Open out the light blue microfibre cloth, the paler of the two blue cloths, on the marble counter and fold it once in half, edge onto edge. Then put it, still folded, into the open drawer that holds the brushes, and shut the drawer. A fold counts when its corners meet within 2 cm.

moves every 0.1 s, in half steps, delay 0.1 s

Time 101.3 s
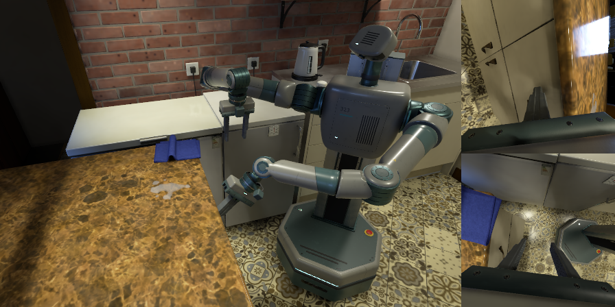C533 R500646505496599513596500528064e475602572 L477682425431570480433429481000e605633413

hold
hold
L504498502
hold
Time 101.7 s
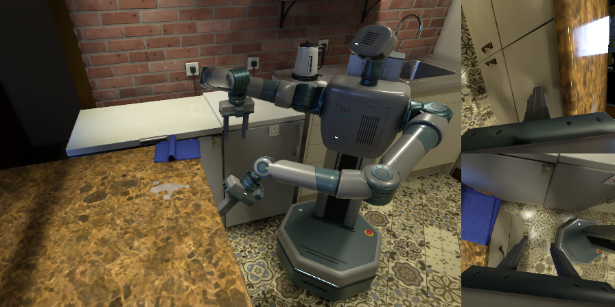C533 R500646504496599513596500528064e475603572 L477682425431570480433428481000e605633413

L502498501
hold
L512494503
L526490510
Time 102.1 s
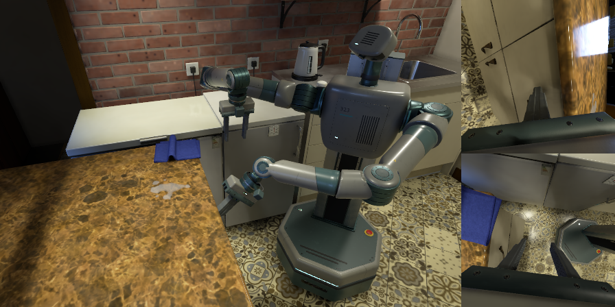C533 R500646505496599513596500528064e475602572 L477682425431570480433428481000e605634413

L552484517
L575478523500500500521
L593468528502500496500
L603460530505500489535
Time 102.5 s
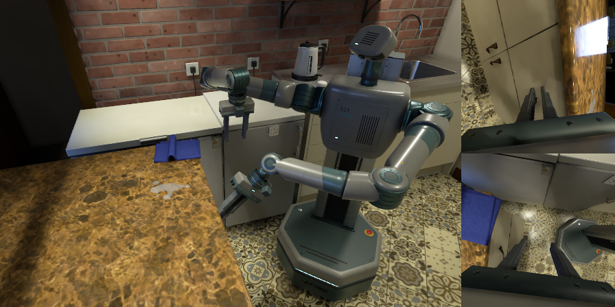C533 R500646504496599513596500528064e475602572 L487680428431570480433428481021e611633406

L604452531506500481500
L606448532507500475514
L594450529507500475500
L577458523506500476500
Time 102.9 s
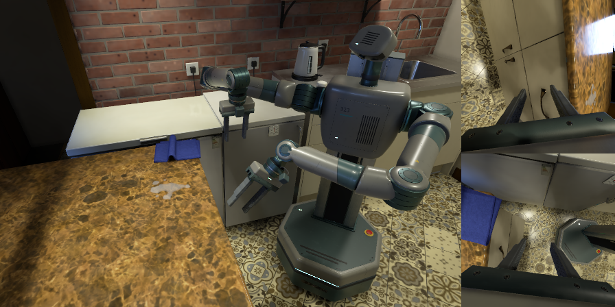C533 R500646505496599513596500528064e475603572 L503672432439577482426436478064e617625400

L552472517
hold
L512492503502500496500
hold
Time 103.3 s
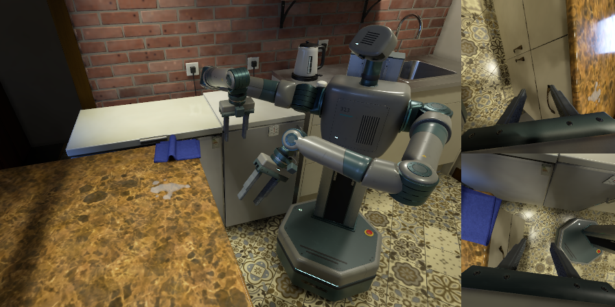C533 R500646504496599513596500528064e475603572 L509669434444581484422442477064e618621399

hold
hold
hold
hold
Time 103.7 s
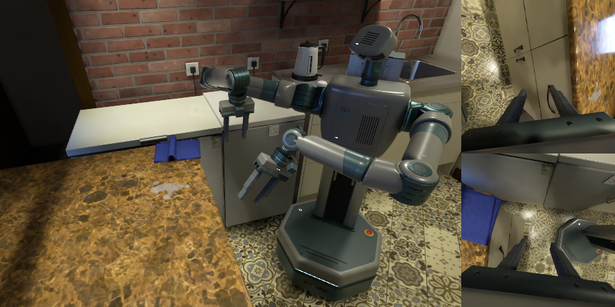C533 R500646504496599513596500528064e475603572 L510669434444582484422442477064e618621399

hold
hold
hold
hold
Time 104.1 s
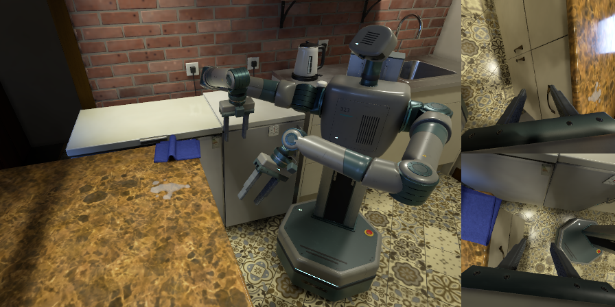C533 R500646504496599513596500528064e475603572 L509669434445582484422442477064e618621399

hold
hold
hold
hold
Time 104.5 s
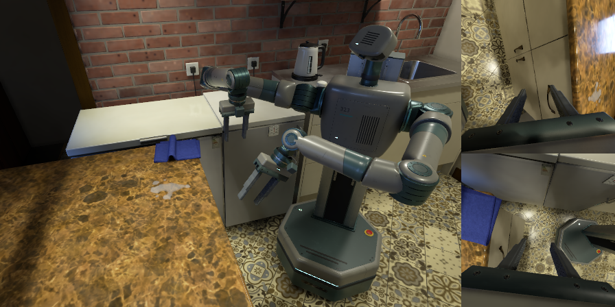C533 R500646504496599513596500528064e475603572 L509669434445582484422442477064e618621399

hold
hold
hold
hold
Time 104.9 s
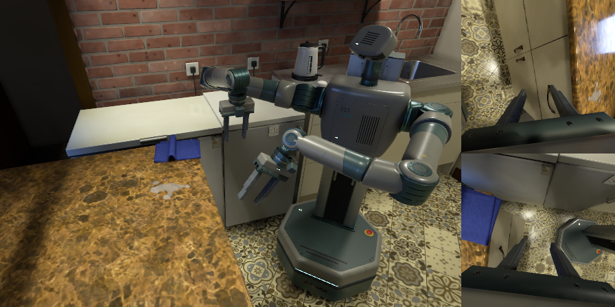C533 R500646504496599513596500528064e475603572 L509669434445582484422442477064e618621399

done
